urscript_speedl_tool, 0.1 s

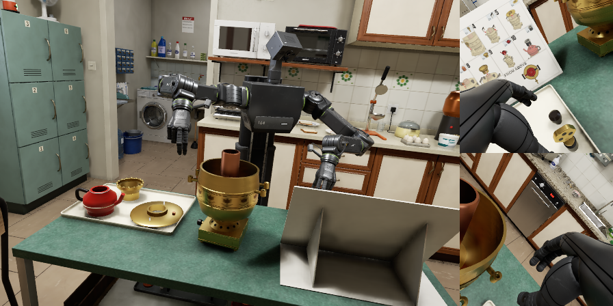R -121 246 829, 1 100 0, 3 0 -100, 36, tips 13 15 104, 20 64 105, 6 64 105, -8 34 55, -18 33 50. L 351 412 970, -24 97 4, 16 0 99, 81, tips 13 11 103, 20 -89 104, 5 -89 105, -8 -33 59, -17 -32 52. Base. Camera 532, 2 29 96, 100 -8 0

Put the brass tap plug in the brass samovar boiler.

speedl(in_tool([0.000, 0.000, 0.000, 0.00, 0.00, 0.00]), a=5) # right
rq_move(140) # right
set_thumb([0.000, 0.000, 0.000]) # right
set_index([0.000, 0.000, 0.000]) # right
set_middle([0.000, 0.000, 0.000]) # right
set_ring([0.000, 0.000, 0.000]) # right
set_little([0.000, 0.000, 0.000]) # right
speedl(in_tool([0.007, -0.004, 0.033, 0.00, 0.00, 0.00]), a=5) # left
rq_move(36) # left
set_thumb([0.000, -0.046, 0.000]) # left
set_index([0.000, 0.051, 0.002]) # left
set_middle([0.000, 0.048, 0.000]) # left
set_ring([0.000, 0.000, 0.000]) # left
set_little([0.000, 0.000, 0.000]) # left
set_base([0.000, 0.000, 0.00])
